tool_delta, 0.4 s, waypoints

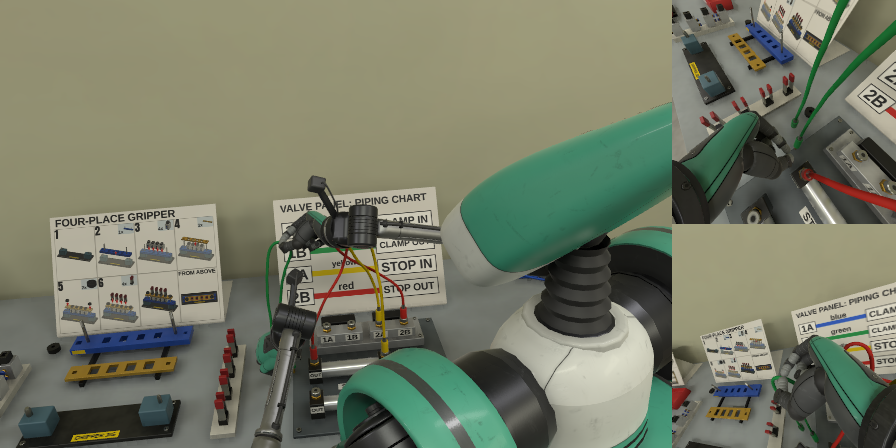R -142 500 910, -84 53 9, 10 0 99, 0, tips 18 36 107, 19 51 109, 7 44 66, -10 42 58, -22 40 53. L -136 731 845, 35 82 45, 94 -28 -21, 0, tips 15 -39 124, 16 -55 125, 7 -43 72, -10 -40 64, -21 -39 58. Base. Camera 1673, -3 45 89, 100 6 0

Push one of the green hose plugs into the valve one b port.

R500502500500500500500t500505497i501495497m500500500r500501500l500500500 L500499501500500500500t500498500i501504501m500499503r500500502l500500502 B500500500
